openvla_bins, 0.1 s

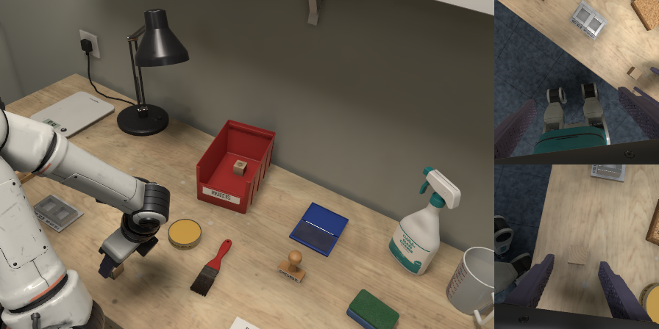R -277 203 897, -44 52 73, 51 -53 68, 70. L -484 2 727, -9 75 65, 97 -8 23, 128. Camera 1713, 9 -75 -65

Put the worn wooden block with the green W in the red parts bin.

124 131 133 128 128 128 139 128 128 128 128 128 128 255
